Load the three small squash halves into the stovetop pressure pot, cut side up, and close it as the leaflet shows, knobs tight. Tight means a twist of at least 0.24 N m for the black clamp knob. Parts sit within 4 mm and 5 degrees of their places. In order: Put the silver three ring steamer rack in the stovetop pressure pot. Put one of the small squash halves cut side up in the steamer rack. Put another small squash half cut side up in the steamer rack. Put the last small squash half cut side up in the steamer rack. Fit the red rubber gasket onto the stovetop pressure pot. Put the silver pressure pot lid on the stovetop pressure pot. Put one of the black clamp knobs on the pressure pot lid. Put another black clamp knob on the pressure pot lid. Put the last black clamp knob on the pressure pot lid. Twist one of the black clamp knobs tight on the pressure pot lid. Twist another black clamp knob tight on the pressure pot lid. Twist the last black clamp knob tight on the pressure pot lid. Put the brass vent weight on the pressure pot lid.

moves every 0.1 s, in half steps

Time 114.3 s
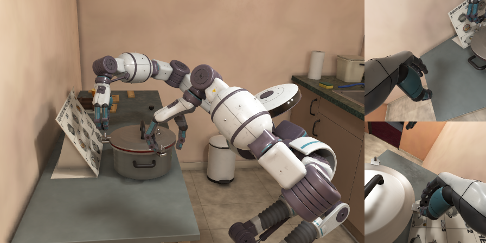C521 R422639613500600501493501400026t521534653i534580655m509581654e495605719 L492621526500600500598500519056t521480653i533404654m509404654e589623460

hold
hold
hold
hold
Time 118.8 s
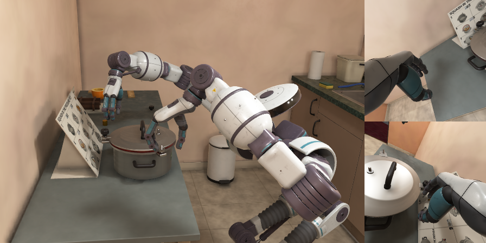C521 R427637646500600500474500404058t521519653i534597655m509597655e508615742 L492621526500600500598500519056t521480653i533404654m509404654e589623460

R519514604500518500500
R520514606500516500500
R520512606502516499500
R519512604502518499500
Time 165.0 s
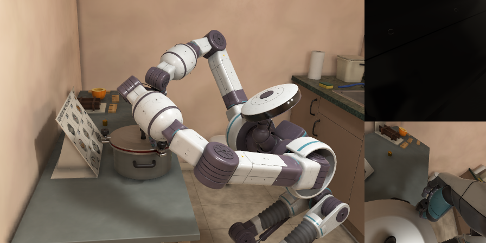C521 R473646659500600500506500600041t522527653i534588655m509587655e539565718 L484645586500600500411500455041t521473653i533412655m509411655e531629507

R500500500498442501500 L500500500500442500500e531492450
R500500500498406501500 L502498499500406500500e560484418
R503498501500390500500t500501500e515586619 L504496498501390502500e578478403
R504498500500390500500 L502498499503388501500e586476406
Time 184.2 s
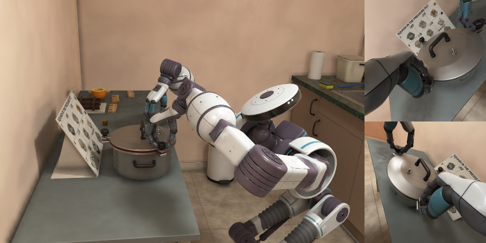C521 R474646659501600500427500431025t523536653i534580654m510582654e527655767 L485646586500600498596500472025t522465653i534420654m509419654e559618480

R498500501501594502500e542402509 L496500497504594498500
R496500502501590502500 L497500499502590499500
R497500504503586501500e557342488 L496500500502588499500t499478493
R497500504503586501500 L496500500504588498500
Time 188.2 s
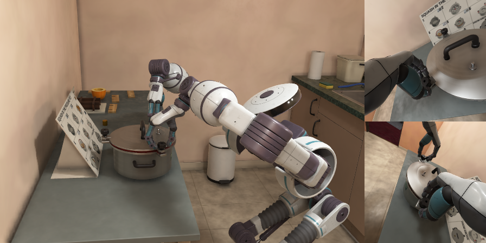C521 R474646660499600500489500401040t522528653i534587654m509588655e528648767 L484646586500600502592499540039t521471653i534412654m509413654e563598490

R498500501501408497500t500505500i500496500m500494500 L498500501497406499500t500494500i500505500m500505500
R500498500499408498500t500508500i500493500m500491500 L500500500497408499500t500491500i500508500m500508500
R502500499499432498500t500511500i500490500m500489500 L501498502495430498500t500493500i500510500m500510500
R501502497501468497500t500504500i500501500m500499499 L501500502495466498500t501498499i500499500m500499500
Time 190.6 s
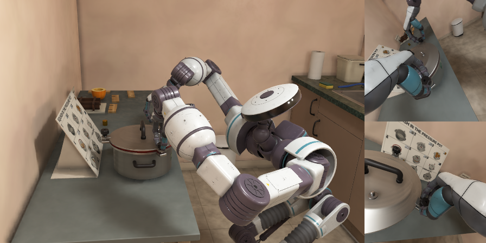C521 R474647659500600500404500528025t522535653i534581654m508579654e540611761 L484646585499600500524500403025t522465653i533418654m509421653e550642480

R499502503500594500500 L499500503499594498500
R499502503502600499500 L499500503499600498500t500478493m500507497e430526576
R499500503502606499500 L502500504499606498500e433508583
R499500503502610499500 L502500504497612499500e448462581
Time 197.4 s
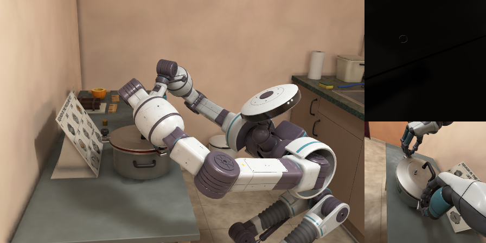C521 R474647659500600499450499413027t514534653i535579654m508584655e526657766 L484646586499600502419500441027t525466653i535416655m507420654e532635503

R500496500t501500500i500501500m500501500 L501496497t499500500i500499500m501498500
R500496500t501499500i500502500m500501500 L501494497t499501500i500499500m501498500
R500496500t502494500i500506500m500505500 Lt499506500i500495500m501494500
Rt505490500i499511500m500509499 Lt498511500i499492500m501490500
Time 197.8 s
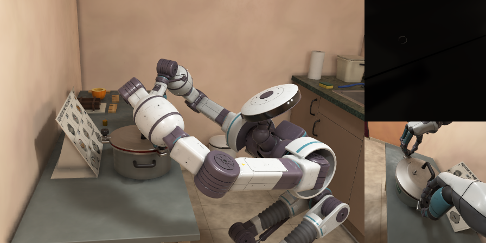C521 R474646659500600499449499414034t516531653i535583654m508588655e526655767 L484645586499600502419500442034t524469653i535413655m509415654e532635503

Rt505491500i499512500m500507499 Lt498509500i499494500m501489500
Rt504495500i499507500m500503499 L498502501t498505500m500495500
Ri499502501m501499500 Lt499501500i499500500
Lm500502500
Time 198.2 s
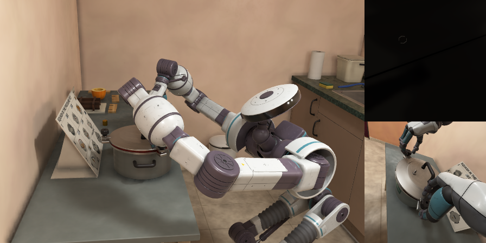C521 R474646659500600499449499414048t521524653i534592655m509592654e526655767 L484645586499600502419501442047t522476653i534408655m509407654e532635503

hold
R499500498i500499500 L499500498
hold
hold
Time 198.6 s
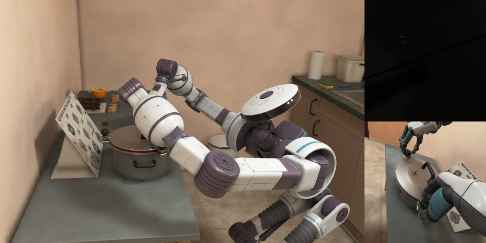C521 R474646659500600499449499414047t521524653i534591655m509592654e527655767 L484645586499600502419500442047t522476653i534409655m509409654e532635503

hold
R497474499500498500500 L502474499500496500500
R494448496500496500500t501498501i500502500m500502500 L502450495500492500500
R487432486500486500500t501497501i500504500m500504500 L506444486500482500500e517464490
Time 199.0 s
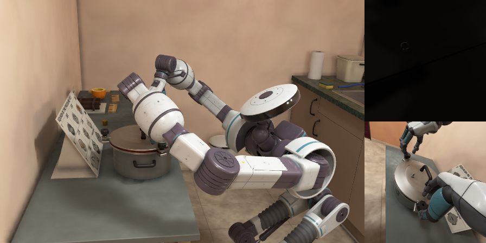C521 R473639658500600500452500412049t521523653i534592655m509592654e532643768 L484639585499600502421501438047t522476653i534409655m509409654e532633504

R474436475500476500500 L507456477500472500500e526468472
R459446466500468500500 L503470470500466500500
R451462462500464500500 L500484467500462500500
R447472459498462501500 L501486471500460500500
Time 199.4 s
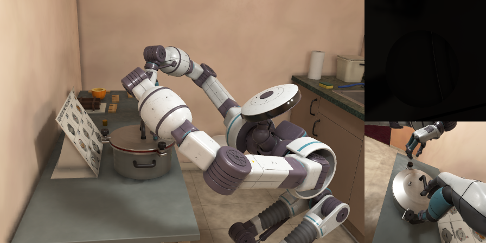C521 R465629651500600501474501403054t522521654i534595655m509595654e534616761 L485633579499600501440500420047t522476653i534409655m509409654e539628497

R450480460498462501500 L504490471500460500500e541492451
R450488460500462500500 L506492471502462499500e542488453
R450494460500462500500 L503492470502462499500
R451502459500462500500 L500492469500462500500
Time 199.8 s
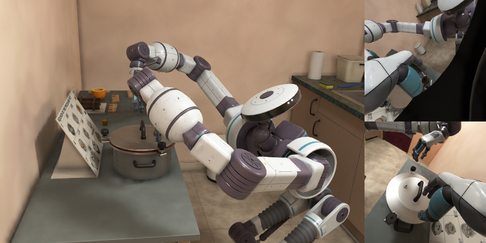C521 R455626642500600500502500400054t522521654i534595655m509595654e524604748 L486631573500600500465500406047t522476653i534409655m509409654e548626488

R452506461498462501500 L501494471500460500500
R451508462500460500500 L504494471501460502500e546492458
R452510461500460500500 L505494469501462502500e548498457
R454512460500462500500e430502434 L504494467502462499500e535516463
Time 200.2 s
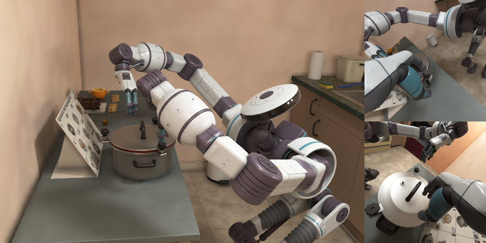C521 R445628634500600500531500405054t522521654i534595655m509595654e512599734 L487630567499600500493500400047t522476653i534409655m509409654e557624479

R454512460500462500500e426514434 L504494467502462499500e535516466
R449514463500462500500e425518427 L503494470500462500500
R450514460500462500500e429516421 L506492471500462500500
R451514459500462500500e432522418 L506492471500460500500
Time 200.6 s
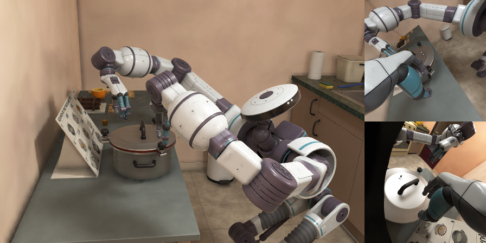C521 R435630625500600499557499418054t522521654i534595655m509595654e497602718 L488628560500600500522500402047t522476653i534409655m509409654e565625472

R453516458503462501500e438516412 L505490469501460502500
R454518460503462501500e441520411 L505492469501462502500
R454516460501462502500e444524407 L505492469501462502500e532506474
R460520468500468500500 L505494469500462500500e525516479
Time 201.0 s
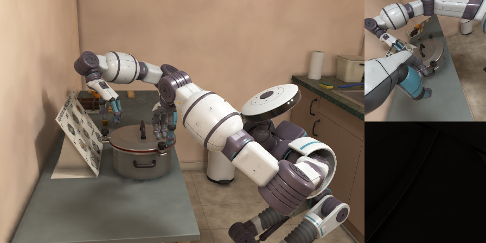C521 R425634616500600499577499437054t522521654i534595655m509595654e484607699 L489627554500600500549500413047t522476653i534409655m509409654e575624467

R469524477503478501500 L501496471500462500500
R481518489503488501500 L504492471500462500500e532500483
L507490472500460500500e527508483
R501500502 L506492471498460501500e524510484
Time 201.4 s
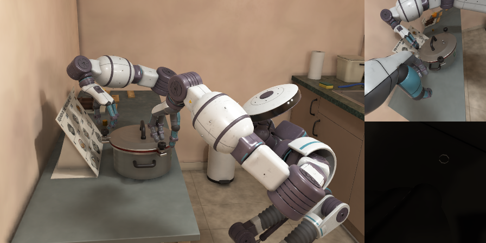C521 R422637614501600500582499443054t522521654i534595655m509595654e481609691 L489625547500600500572500430047t522476653i534409655m509409654e581625464

R500500500501500502500 L505494469498462501500e518512487
L503494470500462500500e521506488
L503494470500462500500e524494491
L504492471498462501500e516500492
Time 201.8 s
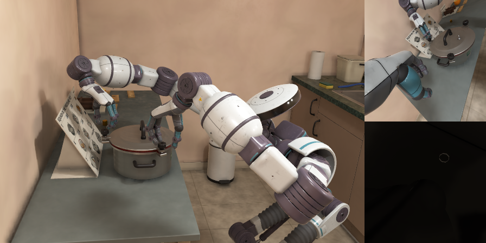C521 R422637614500600500582500443054t522521654i534595655m509595654e481609691 L490624541500600500588500453047t522476653i534409655m509409654e585626461

L506490471498462501500e508508494
L504492471498462501500
R500502500 L504494471498462501500e510496497
L504492471500460500500e504500498
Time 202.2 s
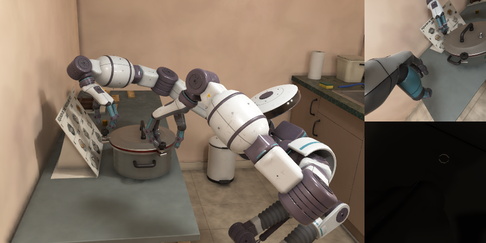C521 R422637614500600500582500443054t522521654i534595655m509595654e481609691 L491622535500600500598500480047t522476653i534409655m509409654e588626460

L505494469500460500500e504500498
L505494469498462501500
L503496470497462499500
L503494474497466499500
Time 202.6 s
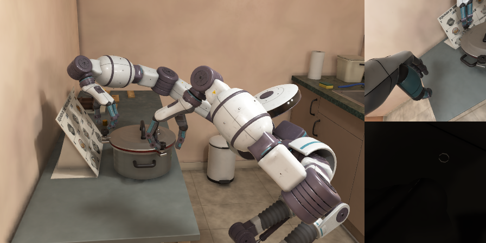C521 R422637614500600500582500443054t522521654i534595655m509595654e481609691 L493621528500600500600500509047t522476653i534409655m509409654e589625460

L502494481500472500500
L503496488500484500500
L501500493498494501500
L499500498
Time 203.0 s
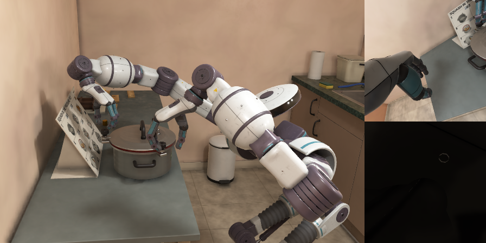C521 R422637614500600500582500443054t522521654i534595655m509595654e481609691 L493621526500600500598500519047t522476653i534409655m509409654e590623460

hold
hold
hold
R499490498500508500500
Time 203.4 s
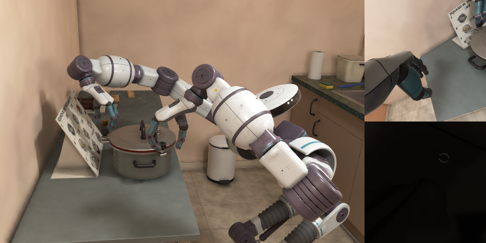C521 R422637614500600500582500443054t522521654i534595655m509595654e481609691 L493620526500600500598500519047t522476653i534409655m509409654e590623460

R497484499500516500500
R498486501500524500500e504506522
R500496500500532500500e504516536
R500500500500536500500
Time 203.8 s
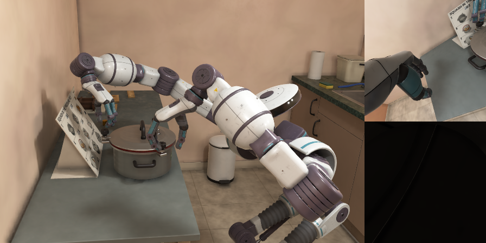C521 R422635614500600501569501428054t522521654i534595655m509595654e482609695 L493621526500600500598501519047t522476653i534409655m509409654e590623460

R500500500498536501500
R500498500498534501500
R501500502498534501500
R501500502498536501500
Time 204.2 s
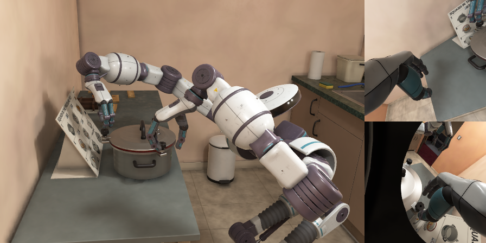C521 R422635614500600501551501414054t522521654i534595655m509595654e485609703 L493620526500600500598501519047t522476653i534409655m509409654e590623460

R500500500498536501500
R498500501498534501500
R500500500498534501500
R500500500498536501500
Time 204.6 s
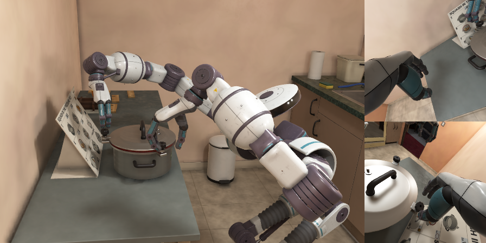C521 R422635614500600500524500403054t522521654i534595655m509595654e489608711 L493621526500600500598500519047t522476653i534409655m509409654e590623460

R501502502500534500500
R501508502500526500500
R500516500498518501500
R500512500498510501500
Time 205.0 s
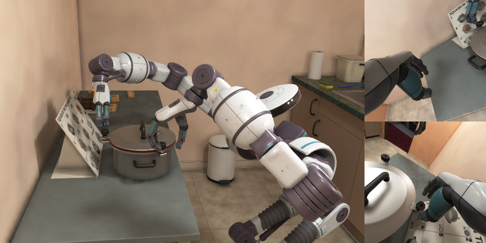C521 R422637614500600500507500400054t522521654i534595655m509595654e492608716 L493620526500600500598500519047t522476653i534409655m509409654e590623460

hold
R500500500
hold
hold
R499518498
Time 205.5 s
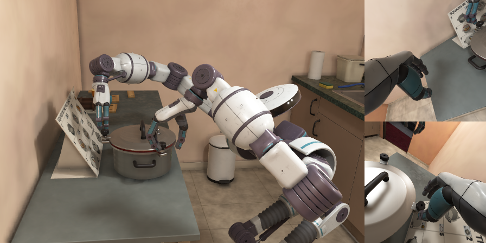C521 R422637614500600500506500400054t522521654i534595655m509595654e492608717 L493620526500600500598500519047t522476653i534409655m509409654e590623460

R501534497
R502542499
R502534499
R502522499
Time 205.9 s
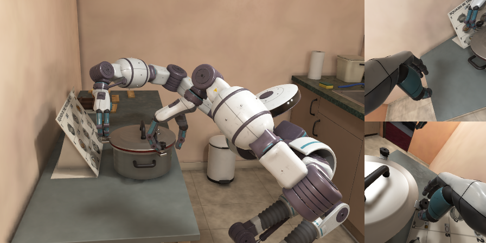C521 R422645613500600500506500400054t522521654i534595655m509595654e492611719 L493621526500600500598500519047t522476653i534409655m509409654e590623460

hold
hold
hold
Rt500505500i500496500m500496500
Rt500509500i500492500m500493500
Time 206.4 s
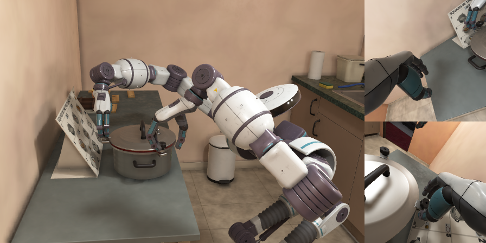C521 R422645613500600500506500400050t522523654i534593655m509594654e492611719 L493620526500600500598500519047t522476653i534409655m509409654e590623460

Rt500512500i500490500m500490500
Rt500512500i500489500m500489500
Rt500511500i500489500m500489500
Rt500498499m500489500
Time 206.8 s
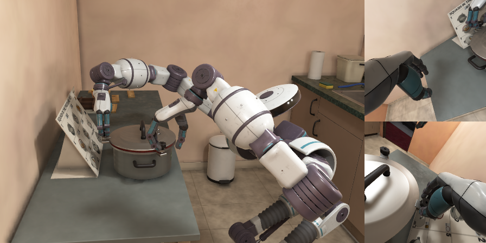C521 R422645614500600500506500400029t521533654i534581655m510582655e492611719 L493620526500600500598501519047t522476653i534409655m509409654e590623460

Ri500497500m500499500
Rt501512497i499496498m499497498
Rt502524495i499493498m499495497
Rt502531492i499491497m499491496
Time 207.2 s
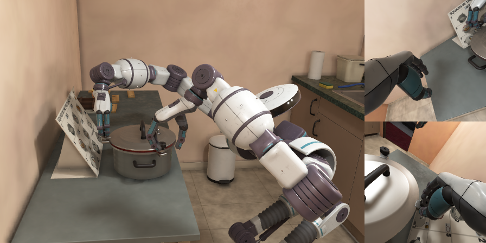C521 R422645614500600500506500400027t522533653i534580655m509580654e492611719 L493620526500600500598500519047t522476653i534409655m509409654e590623460

R500498500500520500500t502527492i498489497
R501498497500556500500i498488496m500489496
R501498497500582500500
R499498498500586500500
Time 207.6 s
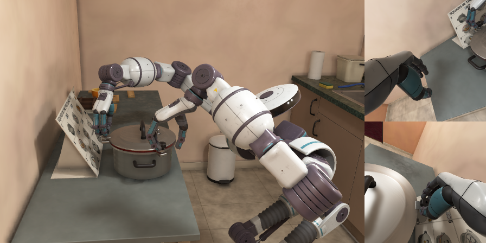C521 R422645614501600501465501406026t521534653i534580655m509580654e497607724 L493620526500600500598500519047t522476653i534409655m509409654e590623460

R499498498499584503500
R501498497499582503500
R502498499501582502500
R500498500501582502500e544414459
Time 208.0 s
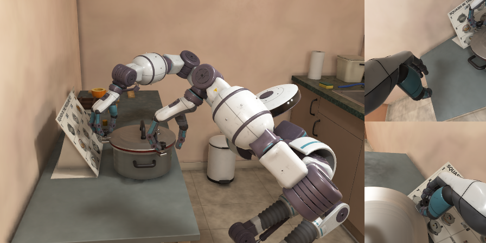C521 R422645613501600500418501443026t521534653i534580655m509581654e508593724 L493620526500600500598500519047t522476653i534409655m509409654e590623460

R500498500501584502500
R500498500501586502500
R500498500503592501500e516430413
R500498500504600500500e476474423
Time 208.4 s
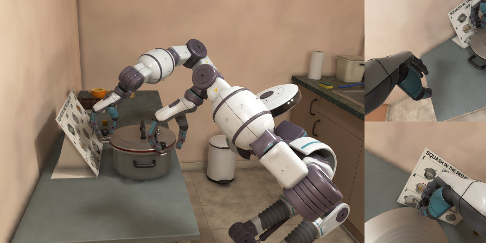C521 R422645613501600499400501494026t521534653i534580655m510581654e515577710 L493620526500600500598500519047t522476653i534409655m509409654e590623460

R498498501504602500500e443512432
R498498501503602501500t503520495i498490497m499491496e424536434
R500498500503604501500t501508498i499496499m500497499e423538424
R500498500504600498500t499500500i500501500m500501500e446518411
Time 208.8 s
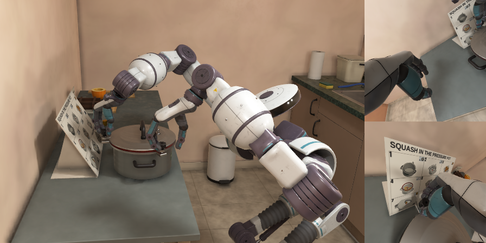C521 R422645613500600498429501571027t521533653i534580655m509581654e501582697 L493620526500600499598500519047t522476653i534409655m509409654e590623460

R500498500504566498500
Rt500501500i500502500m500502500
Rt501500500
R501500502502502499500t501498500i500503500m500502500
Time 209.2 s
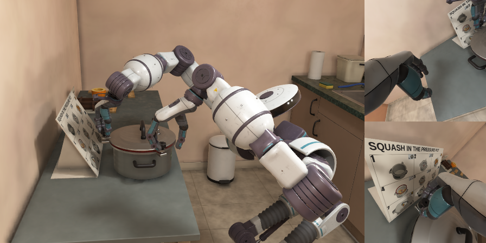C521 R422645614500600500444500583031t521531654i534582655m510583654e499582688 L493620526500600500598501519047t522476653i534409655m509409654e590623460

R500500500t501495499i500506500m500505500
hold
Rt501497500
R500500500500494500500t501500500
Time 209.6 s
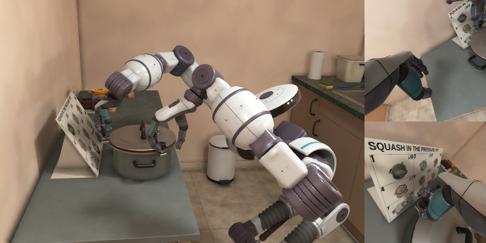C521 R422645613500600500445500584040t521527653i534588655m510587654e498582687 L493621526500600500598500519047t522476653i534409655m509409654e590623460

R500500500500462500500t500501500
R500500500500424500500
R502498504499402498500
R502498504497398499500
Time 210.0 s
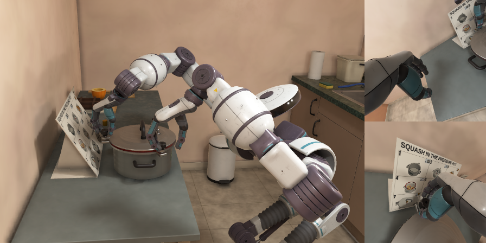C521 R422645613501600501409500542040t521528653i534588655m510588655e500585701 L493620526500600500598501519047t522476653i534409655m509409654e590623460

R499500503496396502500
R498502501496396502500e500582606
R501502502497400499500
R501502502497404499500
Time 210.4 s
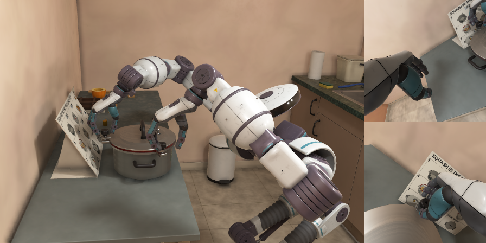C521 R422645613500600502404501471040t521528653i534588655m510588655e500600721 L493620526499600500598501519047t522476653i534409655m509409654e590623460

R500500500496408500500
R498500501496412500500
R498500501497414499500e477560518
R498500501496416497500
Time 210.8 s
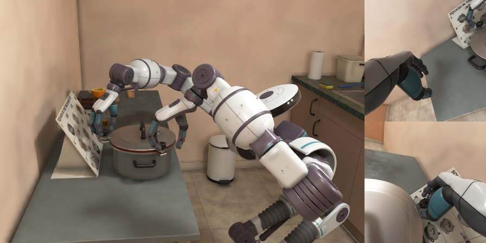C521 R422645613499600501441501419040t521528653i534588655m510588655e497612728 L493620526499600500598501519047t522476653i534409655m509409654e590623460

R498502501498414496500i500498500m500498500
R500500500499412498500t500504500i500495500m500495500
R500500500499410498500t500508500i500491500m500492500
R500502500498434496500t500511500i500489500m500490500
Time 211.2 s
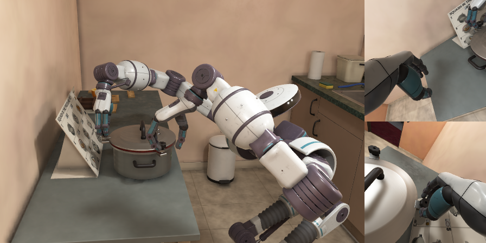C521 R422645614499600500499500400030t521532653i534582655m510582655e490619722 L493620526500600499598501519047t522476653i534409655m509409654e590623460

R498502501498470496500t500510500i500494500m500495500
R501502502499520498500t500501499i499498499m499500499
R501502502502562499500t501510497i498495498m499496498e530492539
R501502502500584500500t502519494i498491496m499492496
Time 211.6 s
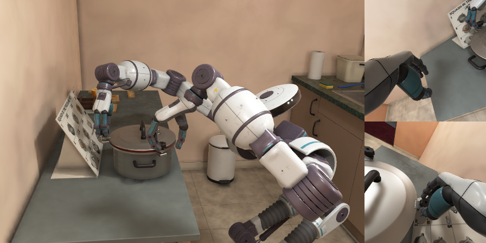C521 R422645614500600501485501401028t521533653i534581655m509581654e491618723 L493620526500600500598500519047t522476653i534409655m509409654e590623460

R500502500500588500500t503522494i498487496m499489496
R502500499498588501500
R502500499501586502500t503522494i498486497m500489497e530458508
R502500499501586502500i498487497
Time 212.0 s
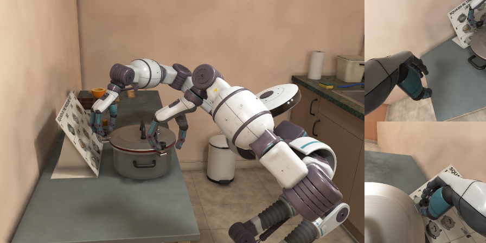C521 R422645614501600500424501435025t521534653i534580655m509579654e498611728 L493621526500600500598500519047t522476653i534409655m509409654e590623460

R502500499501588502500m500490496
R501500497501588502500
R501500497503592501500e508430443
R501500497503598501500
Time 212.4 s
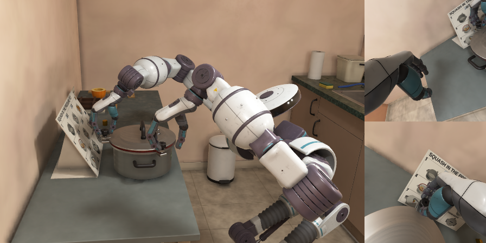C521 R422645614501600499400501495025t521534653i534580655m509579654e501598721 L493620526500600500598500519047t522476653i534409655m509409654e590623460

R501500497503602501500
R502500499503602501500e482448398
R502500499504604500500t502513497i499493498m500495498e468472396
R499500498504604500500t500501500i500499500m500499500
